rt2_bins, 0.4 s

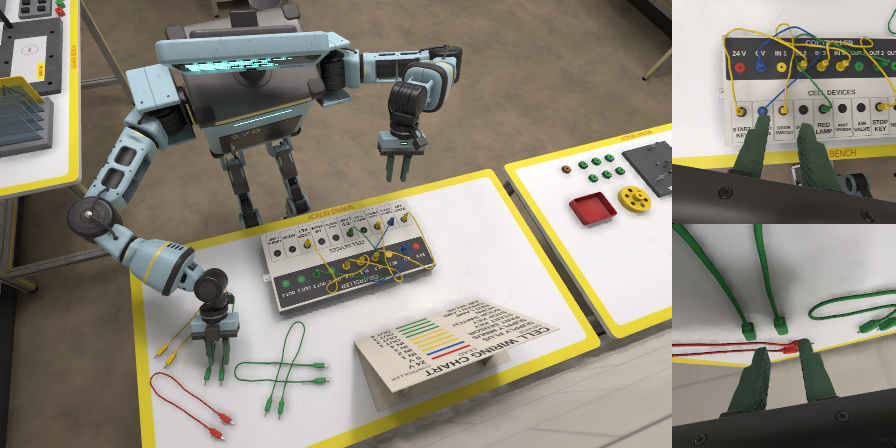R 690 -328 49, 72 -26 -64, 33 94 0, 28. L 474 266 282, 40 -15 -90, -34 -94 0, 28. Base. Camera 894 -157 1056, -40 24 -88, 41 91 7

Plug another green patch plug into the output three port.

0 139 123 112 128 128 126 191 128 128 128 128 128 128 191 128 128 128
